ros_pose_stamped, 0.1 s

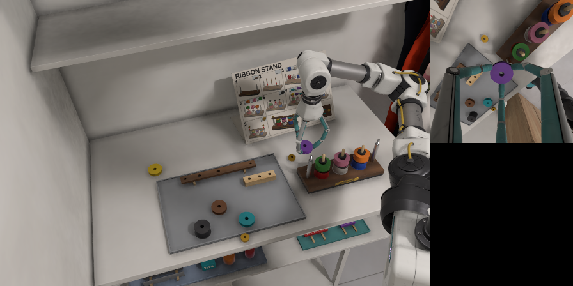R 369 -399 182, 0 0 -100, -76 65 0, 49, tips 0 -30 198, 26 16 199, -27 16 199. Base. Camera 244 564 1133, 31 -64 -70, -92 -38 -7
pose: {position: {x: 0.3686, y: -0.3993, z: 0.1820}, orientation: {x: -0.419, y: 0.908, z: -0.002, w: 0.002}}
gripper: {position: 0.0485}
thumb: {thumb_x: 0.0000, thumb_y: -0.0297, thumb_z: 0.1981}
index: {index_x: 0.0265, index_y: 0.0160, index_z: 0.1985}
middle: {middle_x: -0.0269, middle_y: 0.0159, middle_z: 0.1986}
base: {forward: 0.0000, left: 0.0000, turn_left: 0.000}

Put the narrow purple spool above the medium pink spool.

pose: {position: {x: 0.3124, y: -0.4163, z: 0.1761}, orientation: {x: -0.416, y: 0.909, z: 0.000, w: 0.001}}
gripper: {position: 0.0334}
thumb: {thumb_x: 0.0000, thumb_y: -0.0137, thumb_z: 0.1941}
index: {index_x: 0.0027, index_y: 0.0028, index_z: 0.1906}
middle: {middle_x: -0.0029, middle_y: 0.0018, middle_z: 0.1907}
base: {forward: -0.0001, left: 0.0000, turn_left: 0.000}
